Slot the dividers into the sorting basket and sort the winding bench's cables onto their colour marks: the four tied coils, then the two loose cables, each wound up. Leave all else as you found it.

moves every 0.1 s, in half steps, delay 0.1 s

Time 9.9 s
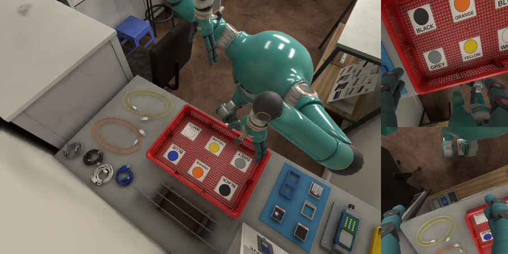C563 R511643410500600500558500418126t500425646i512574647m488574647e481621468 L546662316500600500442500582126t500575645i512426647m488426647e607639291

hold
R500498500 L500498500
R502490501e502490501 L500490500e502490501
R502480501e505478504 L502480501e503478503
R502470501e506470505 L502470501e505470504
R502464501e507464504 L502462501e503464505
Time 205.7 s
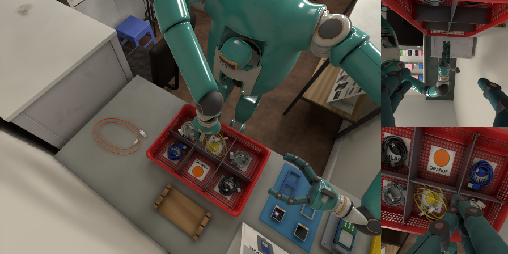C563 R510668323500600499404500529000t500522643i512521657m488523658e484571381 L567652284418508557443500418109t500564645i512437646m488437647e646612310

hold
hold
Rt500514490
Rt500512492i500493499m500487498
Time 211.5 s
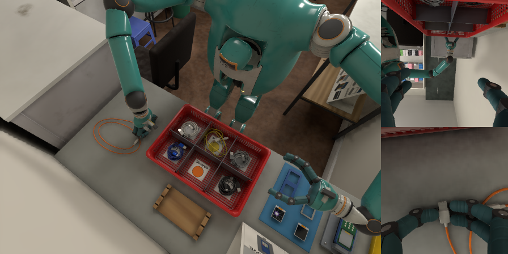C563 R449701349497600497440496420015t500483629i512515631m488515630e444594407 L567652284418508557443500418109t500564645i512437646m488437647e646612310

R499504501t500497500i500495500m500501500
Rt500499500i500499499m500499499
Rt500501499i500499499m500498499
Rt500505498i500498498m500496498
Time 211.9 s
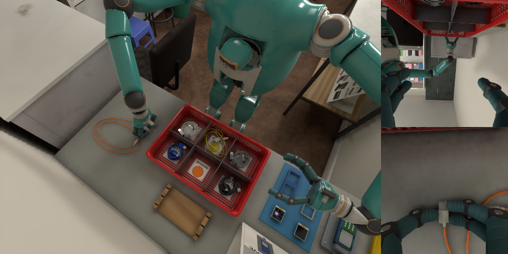C563 R448701349498600497442496418012t500483629i512511631m488514631e444595407 L567652284418508557443500418109t500564645i512437646m488437647e646612310

Ri500497498m500495498
hold
Rt500504499
R500494500i500497499
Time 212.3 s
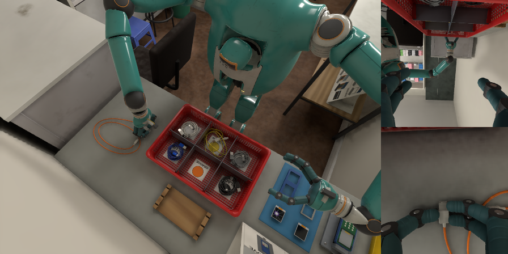C563 R448702349498600497442496418010t500484628i512511630m488513630e444595407 L567652284418508557443500418109t500564645i512437646m488437647e646612310

R504476499t500503499
R511452494t500503499i500498499m500497499
R523434492
R533428487
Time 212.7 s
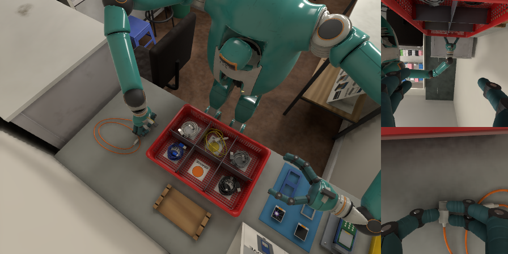C563 R449696348498600497442496418010t500484629i512511630m488513630e444591409 L567652284418508557443500418109t500564645i512437646m488437647e646612310

R537426486i500498499e516450499
R548440483
R562462478
R575484473
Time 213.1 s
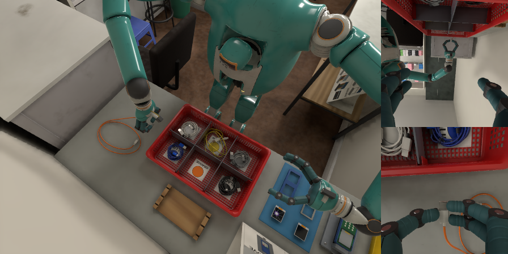C563 R459681345497600496442496418010t500484629i512511630m488513631e448581407 L567652284418508557443500418109t500564645i512437646m488437647e646612310

R581492471500498500500
R581498471e541492453
R576502469e544496451
R568508469
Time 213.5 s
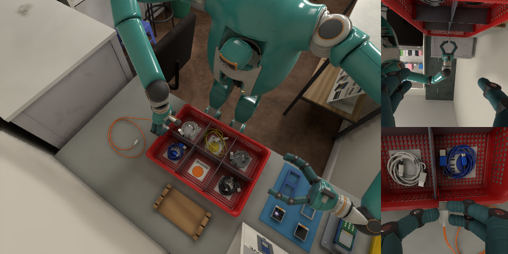C563 R474679339497600497443496418010t500484629i512511630m488513631e454579400 L567652284418508557443500418109t500564645i512437646m488437647e646612310

R554522475
R537528480
R527530485
R517520489
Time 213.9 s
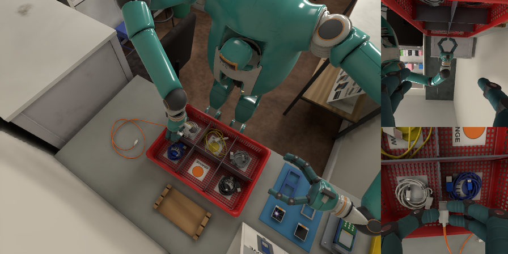C563 R486683334497600497443496418010t500484629i512511630m488513631e461582391 L567652284418508557443500418109t500564645i512437646m488437647e646612310

R507510496
hold
hold
R500500500
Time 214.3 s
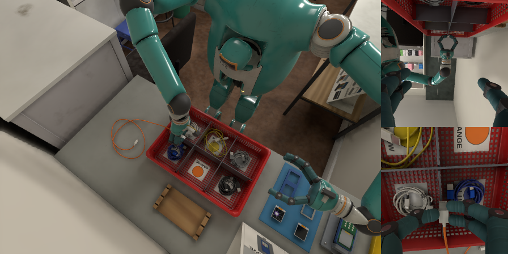C563 R488686332498600497443496418010t500484629i512511630m488513631e462584389 L567652284418508557443500418109t500564645i512437646m488437647e646612310

R501502501
R503504503
R501508504
R501510501
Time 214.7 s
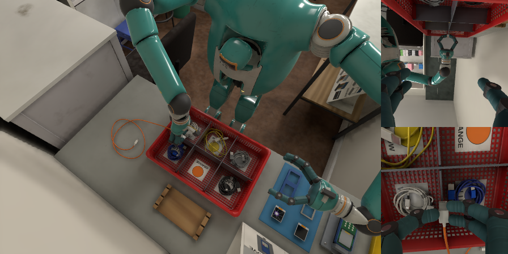C563 R489686333498600496443496418010t500484629i512511630m488513631e462584389 L567652284418508557443500418109t500564645i512437646m488437647e646612310

R500510500
hold
R500500500
hold
hold
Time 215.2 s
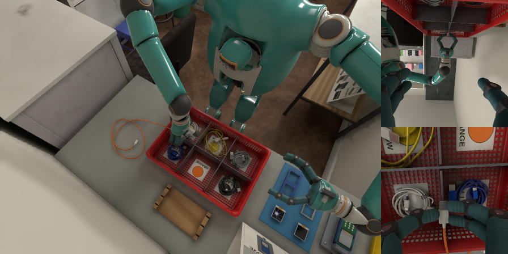C563 R489688333498600497443496418010t500484629i512511630m488513631e462585389 L567652284418508557443500418109t500564645i512437646m488437647e646612310

hold
hold
R500498500i500499500m500496498
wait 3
Rt500502499m500498499
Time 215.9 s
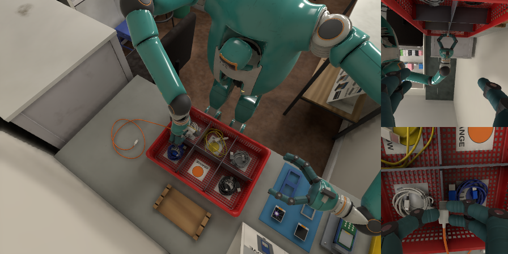C563 R489688333498600496443496418010t500484629i512511630m488513631e462585389 L567652284418508557443500418109t500564645i512437646m488437647e646612310

R500502500t500500499i500500499m500499500
R500504500t500498500i500502500m500502500
R500504500t500497500i500503500m500503500
R500506500
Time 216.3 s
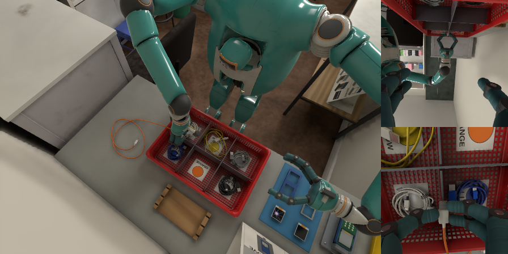C563 R489688333498600497443496418012t500483629i512511630m488514631e462586389 L567652284418508557443500418109t500564645i512437646m488437647e646612310

R500506500
R500504500t500501500i500503500
hold
hold
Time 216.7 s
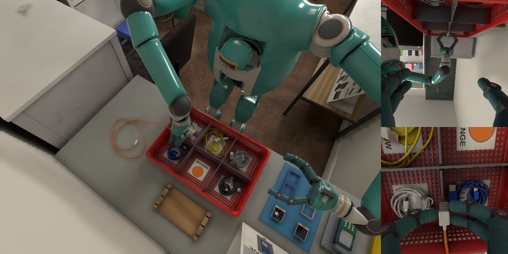C563 R489689333498600497443496418016t500482629i512514630m488516631e462586389 L567652284418508557443500418109t500564645i512437646m488437647e646612310

hold
Rt500500501
hold
Rt500504501i500496501m500495500
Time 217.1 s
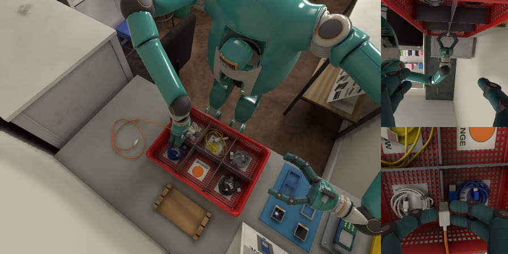C563 R489689333498600497443496418016t500483629i512516630m488516631e462586389 L567652284418508557443500418109t500564645i512437646m488437647e646612310

R500502500t500505500i500495500
R499504501t500505500m500495500
Rt500500499i500499499m500499499
Rt500502498i500498499m500497498
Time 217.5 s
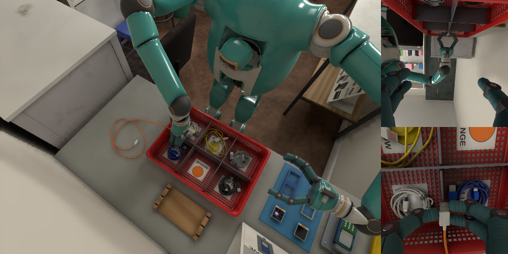C563 R489689333498600496443496418011t500485631i512513631m488513632e462586389 L567652284418508557443500418109t500564645i512437646m488437647e646612310

Rt500505496i500497498m500496497
Rt500506496i500496498m500495497
hold
Rm500495498
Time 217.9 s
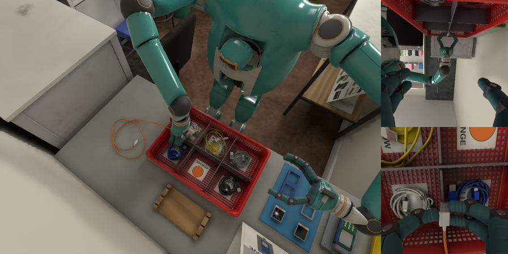C563 R489689333498600497443496418011t500485629i512513630m488513630e462586389 L567652284418508557443500418109t500564645i512437646m488437647e646612310

Rt500505498
hold
hold
R499486499 Lt500490500i500509500m500508500
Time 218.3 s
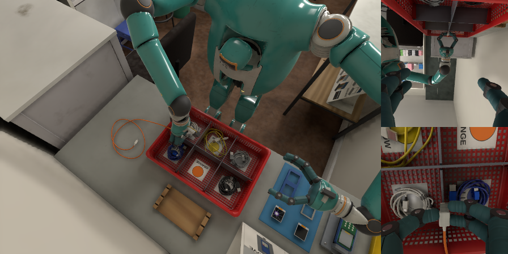C563 R489689333498600497443496418010t500485629i512513630m488513630e462586389 L567652284418508557443500418109t500564645i512437646m488437647e646612310

R497470497e503478506 Lt500488500i500512500m500511500
R490454499 Lt500489500m500511500
R482444504 Lt500499500i500501500m500501500
R473436507 Lt500505500i500502500m500502500
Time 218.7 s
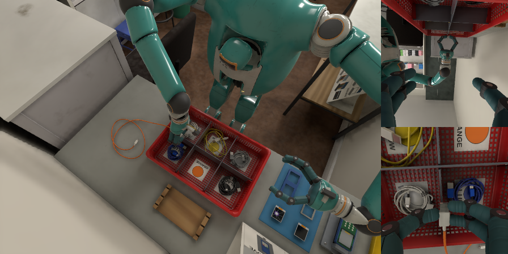C563 R488684333497600496443495418010t500485629i512513630m488513630e462582390 L567652284418508557443500418090t500554645i512447646m488447647e646612310

R466428506 Lt500502500m500502500
R462426507500500497500e479462541 Lt500498500
R460424508497498494500e474464548 L494500503t500498500m500501500
R460420508490496487500e463472562 L473500513501500501500t500494500i500505500m500503500
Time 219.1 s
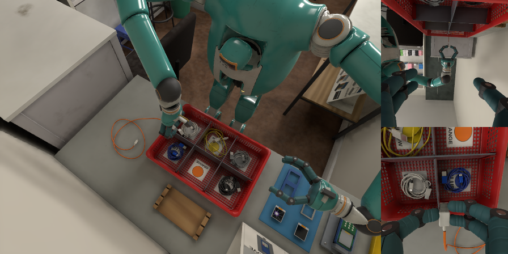C563 R481669334498600496443496418010t500485629i512513630m488513630e458575398 L567652284418508557443500418090t500556645i512449646m488449647e646612310

R460416506486496480500 L449502525501500504500t500497500i500501500m500501500
R460414503480496472500 L426506536503500506500t500496500i500503500m500502500
R463418500476494465500 L414508544503500506500t500499500i500498500m500499500e475510489
R466420497472492460500 L408506546503500506500
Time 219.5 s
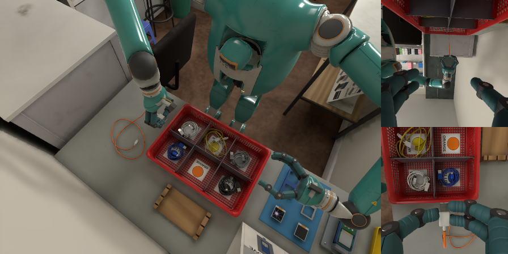C563 R473651335513598486445495417010t500485629i512513630m488513630e448571413 L557653289418505557443499418084t500552646i512451646m488450647e644613309

R469422497470492459500 L408502546504500504500
R470422496470492459500 L409504548506500506500
R472422494472492460500e476528544 L409502548504500507500
R473424493472492460500e480532531 L406506548504500507500
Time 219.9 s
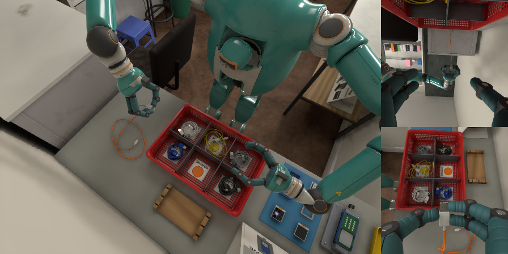C563 R467633334541585467448493415010t500485629i512513630m488513630e439577428 L537653299418500557443500418084t500551646i512450646m488449647e637617307

R476428493470492462500e480546523 L406506548504500507500
R479442496475494469500e482548515 L406506548504498504500
R484458499483496477500e487540507 L408504549504498504500
R493480501493498487500 L408506549504500507500
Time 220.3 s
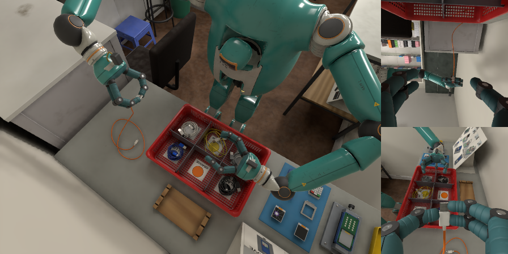C563 R462617333563563455450488414010t500485629i512513630m488513630e435585433 L517654310418494557443499418085t500551646i512449646m488449647e626624304

L408504546504500507500e431532501
R500498500499500499500 L411506546504498504500e429528505
L418504545504498504500e435528508
L435504534503500506500
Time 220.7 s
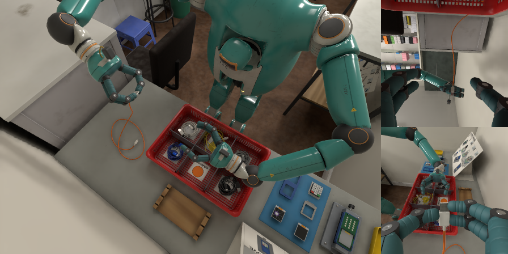C563 R461614333567557453450488414010t500485629i512513630m488513630e435588434 L495655322419488557443500418085t500551646i512449646m488449647e607632305

R501504499 L455506522
L477502511
hold
R500500500
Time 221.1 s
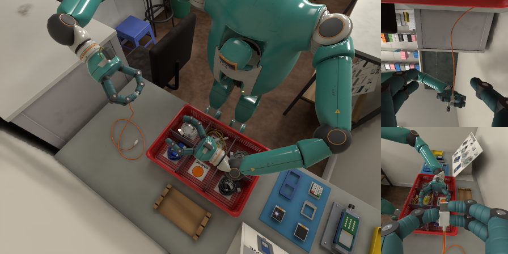C563 R461615333567557453450488414010t500485629i512513630m488513630e434588434 L487656326419486557442499418085t500551646i512449646m488449647e602635306

hold
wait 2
L500500500
R499502499
hold
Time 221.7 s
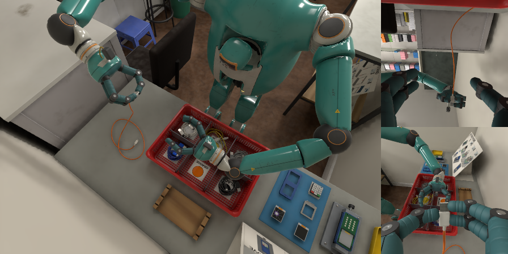C563 R461615333567557453450488414010t500485629i512513630m488513630e434588434 L487656326419486557443499418085t500551646i512449646m488449647e602635306

hold
hold
L476502510t500496500i500505500m500504500
L449504520t500495500i500506500m500505500
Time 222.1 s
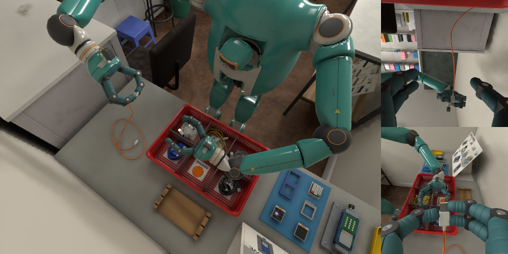C563 R461615333567557453450488414010t500485629i512513630m488513630e434589433 L487656326419486557443499418084t500551646i512449646m488449647e602635306

R500500500 L426502531
L414502535i500506497m500505499
L408502538i500505495m500505497
L409500539500498500500t500499500i500506493m500505496e415506534
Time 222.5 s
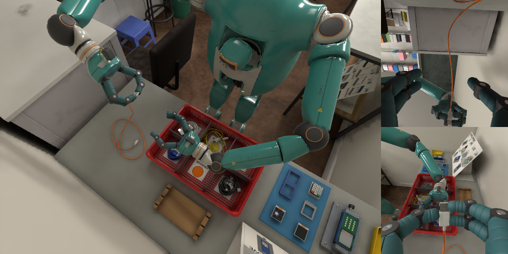C563 R461615333567557453450488414010t500485629i512513630m488513630e434589433 L470657333419486557442499418073t500547646i512457645m488455646e589638310

L416498541t500498499i500505493m500505493e422502535
L423496542t500497497i500505493m500504493e428500538
L429496545t500495494i500504493m500504493e432502539
L432494545t500495493i500504493m500504493
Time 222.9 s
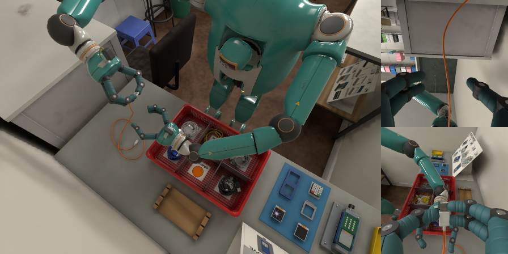C563 R461615333567557453450488414010t500485629i512513630m488513630e435588433 L451656343419486557443499418062t500543643i512465635m488463638e568639320

L435492545t500495493i500504495m500505493
L436490541t500496494i500505498m500505495
L449490534t500496495i500505499m500505497
L463494525t500496495i500505500m500505499
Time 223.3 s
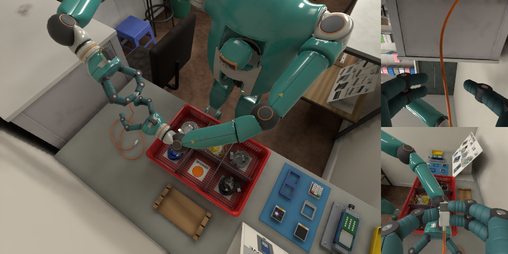C563 R461615333567557453450488414010t500485629i512513630m488513630e434589433 L438654352419486557443499418050t500537635i512470631m488469631e555638330

L483496511t500496495i500505500
L499498501t500496496i500505500m500505500
L507498496t500496498i500505500m500505500
L510500496t500496500i500505500m500505500
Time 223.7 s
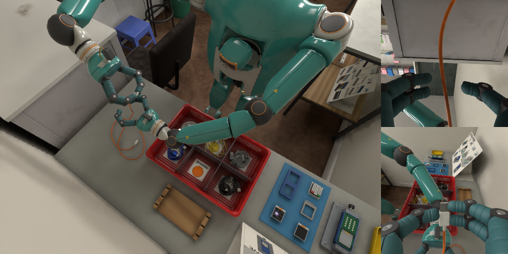C563 R461615333567557453450488414010t500485629i512513630m488513630e434589433 L436654353419486557443499418040t500532629i512476631m488474631e554638331

L511500494t500497500i500505500m500505500
L514500494t500494500i500505500m500505500
L516500493i500505500m500505500
L516500493t500495500i500505500m500505500
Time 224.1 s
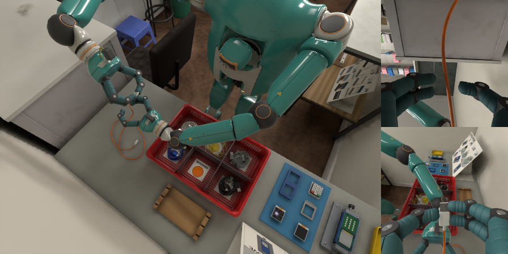C563 R461615333567557453450488414010t500485629i512513630m488513630e434589433 L439654352419486556443499418031t500528630i512481631m488479631e556638329

L513500496t500495500i500505500m500505500
L508502497t500495500i500505500m500505500
L504502499t500495500i500505500m500505500
Lt500495500i500505500m500505500
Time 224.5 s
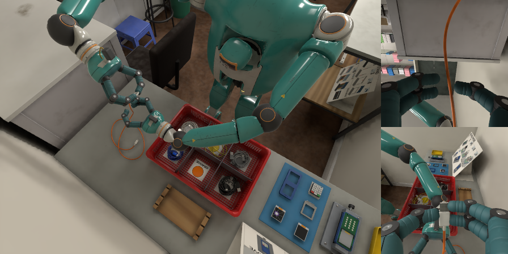C563 R461615333567557453450488414010t500485629i512513630m488513630e434589433 L441654351419486556443499418019t500522630i512486631m488484631e559638326

Lt500495500i500505500m500505500
Lt500495500i500505500m500505500
Lt500495500i500505500m500505500
Lt500495500i500505500m500505500
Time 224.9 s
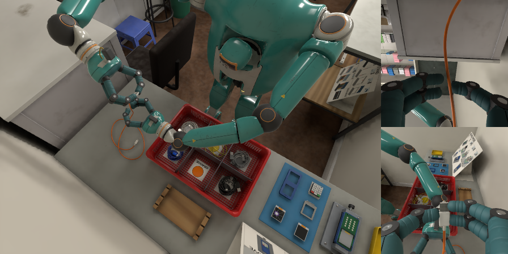C563 R461615333567557453450488414010t500485629i512513630m488513630e434589433 L441654351419486556443499418008t500516630i512492631m488490631e559638326

Lt500495500m500505500
Lt500495500
R500502500 Lt500495500
R501504501 Lt500495500
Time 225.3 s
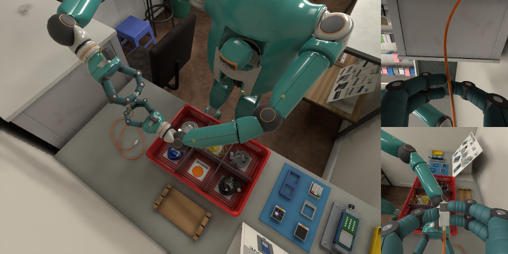C563 R461615333567557453450488414010t500485629i512513630m488513630e434589433 L441654351419486556443499418000t500510630i512496631m488495631e559638326

R504510507500496497500e494520503 Lt500499499m500501499
R507518516500494494500e491534506 Lt500495496i500505497m500505497
R517534531504490490500e489548511 Lt500489491i500510493m500511493
R528542551511484486500e490558518 Lt500483486i500515489m500515490
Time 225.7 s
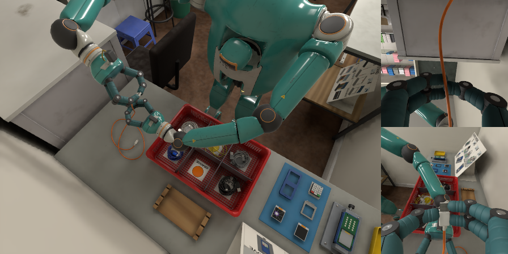C563 R462618335570556456453490412010t500485629i512513630m488513630e433593434 L441654351419486556443499418000t500507629i512497630m488497630e559639326

R538566575523476483500e491570517 Lt500484487
R543582598534468480500e493560518 Lt500488491i500510493m500510493
R546598615545464486500e497540514 Lt500487490i500513492m500512492
R543608623555460499500e499524507 Lt500487491
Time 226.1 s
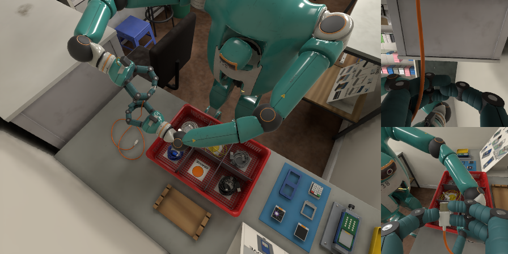C563 R472636357584552486473518405010t500485629i512513630m488513630e431607439 L441654351419486556443500418000t500502625i512501627m488500628e559639326

R526592615557462517500
R501574592552470533500 Lm500512492
R476554572545474548500e504470476 Lt500487490m500513492
R456550558538474558500e507462467 Li500513492
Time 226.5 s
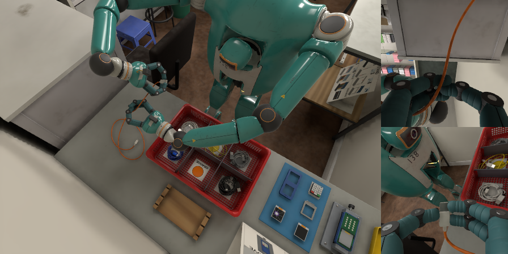C563 R474652377574564523487546412010t500485629i512512630m488513630e431607438 L441654351419486556443499418000t500502626i512502628m488501628e559639326

R438542545532476561500e509468463 Lt500487490
R421530534529478561500e509476463
R407520522525478562500e511470460 Lt500486490
R394514510520478562500e513470462
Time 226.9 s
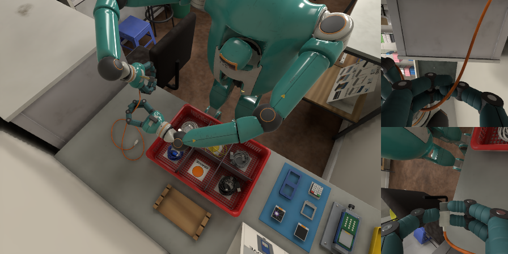C563 R459660387535579550478559422010t500485629i512512630m488513630e433601432 L441654351419486556443499418000t500502626i512503628m488502628e559638327

R388498493510480564500
R388484476497480565500 Li500512491
R388474456484480564500 Lm500513491
R394472439476480558500
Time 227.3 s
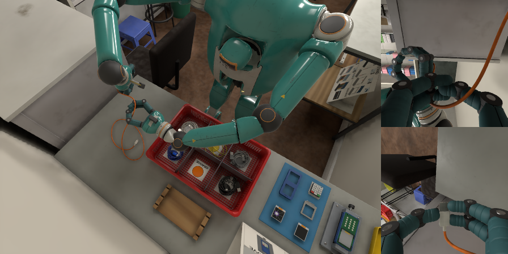C563 R434659384488583555463548420010t500485629i512512630m488513630e435595425 L441654351419486556443499418000t500501626i512503628m488502628e559638326

R403474422466482551500
R414476408456480544500e504480496 Lm500512492
R432482395448480535500e503486500
R450490384439480527500e500502503
